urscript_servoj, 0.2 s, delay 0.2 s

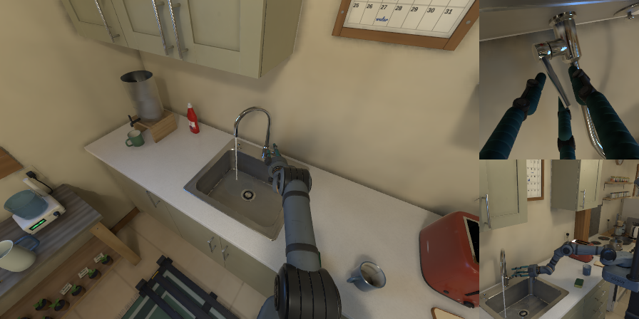R joints -61 36 84 70 9 -60 -7, 776 454 109, 85 48 -21, -53 73 -44, 43. Torso joints 900. Base. Camera 9 211 826, 60 37 -71, 52 -85 0
servoj([-1.0575, 0.6363, 1.4614, 1.2148, 0.1584, -1.0459, -0.1291])
rq_move(169)
set_torso([0.900])
set_base([0.000, 0.000, 0.0000])

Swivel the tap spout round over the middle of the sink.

servoj([-1.0809, 0.6662, 1.4323, 1.2667, 0.1618, -1.0741, -0.1210])
rq_move(117)
